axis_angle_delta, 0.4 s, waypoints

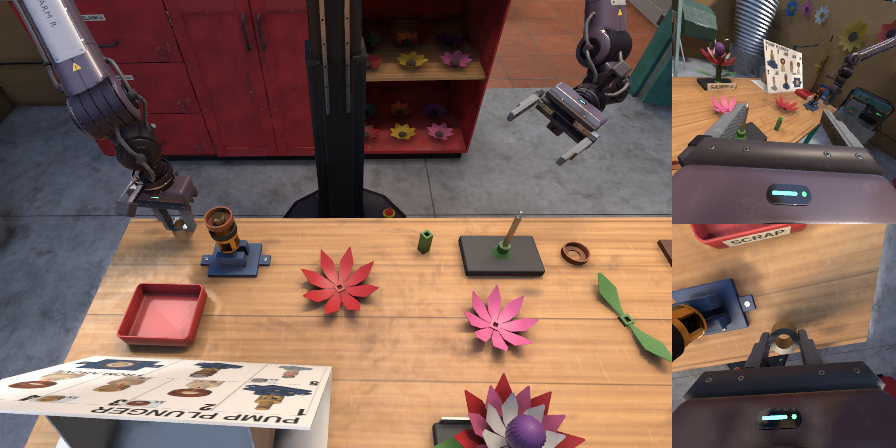R 391 -355 62, 0 0 -100, -20 -98 0, 40. L 366 347 208, 55 -83 -7, -80 -55 26, 110. Base. Camera 927 -45 678, -64 1 -77, 6 100 -4

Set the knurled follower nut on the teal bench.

right position: -0.2 -0.3 -3.4; rotation: 0.02 -0.04 -1.00 5.2; gripper: 3.1
left position: 0.0 0.0 0.0; rotation: 0.03 -1.00 -0.01 0.1
base: 0.0 0.0 0.0
